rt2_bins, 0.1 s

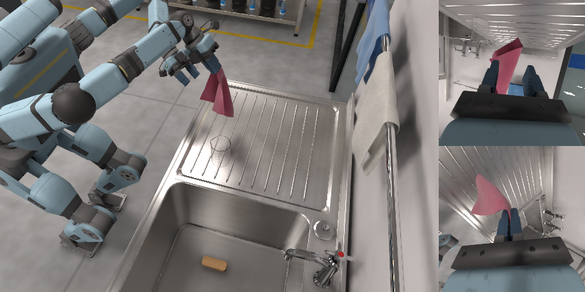R 677 170 1195, 61 0 -79, 78 -17 60, 2. L 553 247 1068, 78 -29 -56, 35 94 0, 46. Camera 944 -663 1831, -19 62 -76, 96 29 0

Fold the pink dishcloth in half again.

0 128 128 128 128 128 128 255 128 128 128 128 128 128 130
